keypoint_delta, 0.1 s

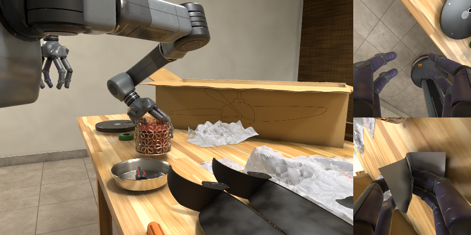R -42 273 1063, 66 72 -21, -69 69 22, 0, tips 22 -12 177, 22 6 177, -22 7 174, -22 -11 178. L -515 87 1232, 0 100 0, 92 0 -38, 69, tips 22 44 176, 22 -44 176, -22 -44 176, -22 44 176. Camera 296, 0 18 98, 100 0 0

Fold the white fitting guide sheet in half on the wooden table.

R506504499496505500495504500t500525488i500467481m500472485r500536480 L501500501503501497495501501t500500500i500500500m500500500r500500500
